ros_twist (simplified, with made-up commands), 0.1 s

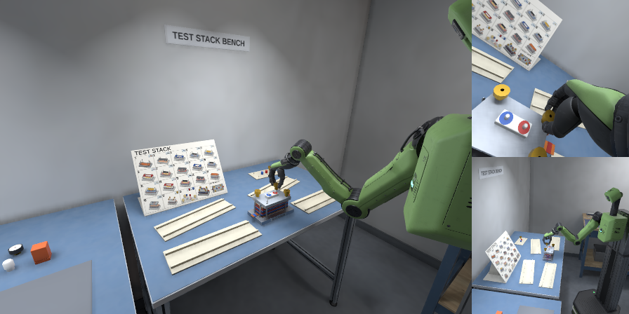R 555 -285 120, 2 -1 -100, 88 -47 2, 20, tips 15 30 124, 24 65 125, 6 65 125, -10 43 55. Base. Camera 228 569 559, 51 -79 -32, -84 -54 1

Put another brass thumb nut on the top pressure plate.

twist: {linear: {x: -0.001, y: 0.003, z: -0.014}, angular: {x: 0.00, y: 0.00, z: 0.00}}
gripper: {position: 0.005}
thumb: {thumb_x: 0.000, thumb_y: 0.000, thumb_z: 0.000}
index: {index_x: 0.000, index_y: 0.000, index_z: 0.000}
middle: {middle_x: 0.000, middle_y: 0.000, middle_z: 0.000}
ring: {ring_x: 0.000, ring_y: 0.000, ring_z: 0.000}
cmd_vel: {linear: {x: 0.000, y: 0.000}, angular: {z: 0.00}}
